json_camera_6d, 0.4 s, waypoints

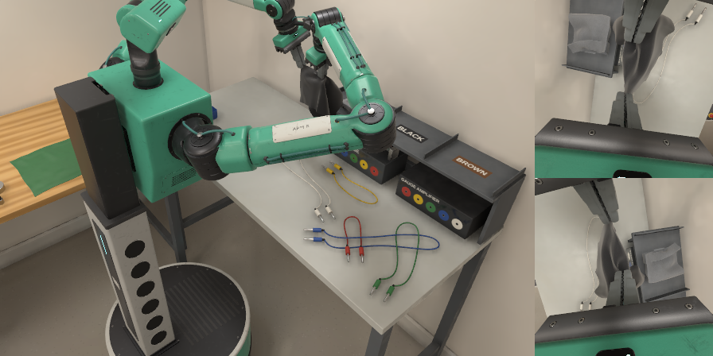R 172 -327 1444, 5 46 89, 75 -60 27, 2. L 109 -373 1502, 35 70 62, -74 62 -27, 2. Base. Camera 1891, 0 -77 -64
{"right": {"position": [0.172, -0.327, 1.444], "rotation": [-0.656, -0.654, 0.377, 0.753, -0.600, 0.270], "gripper": 0.002}, "left": {"position": [0.109, -0.373, 1.502], "rotation": [0.576, 0.365, -0.731, -0.738, 0.616, -0.274], "gripper": 0.002}, "base": [0.000, 0.000, 0.000]}

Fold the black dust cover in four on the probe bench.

{"right": {"position": [0.171, -0.329, 1.445], "rotation": [-0.657, -0.651, 0.380, 0.752, -0.601, 0.271], "gripper": 0.000}, "left": {"position": [0.107, -0.374, 1.503], "rotation": [0.575, 0.364, -0.733, -0.739, 0.616, -0.273], "gripper": 0.000}, "base": [0.000, -0.049, 0.000]}
